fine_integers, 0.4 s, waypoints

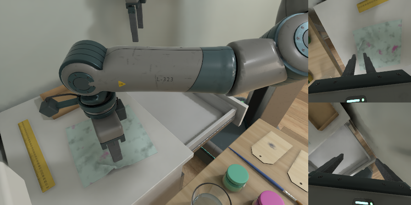R 599 64 911, 0 0 -100, 0 -100 0, 128. L 572 629 842, 2 -3 -100, 53 -85 4, 30. Camera 425 882 1268, 10 -71 -69, -99 -11 -4
59854,6399,91075,31395,-3,-33,12800,57170,62900,84178,29870,8582,217,2974

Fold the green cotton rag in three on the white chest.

59938,6419,91020,31404,-4,-20,12800,58595,64608,77474,29807,9024,200,2974
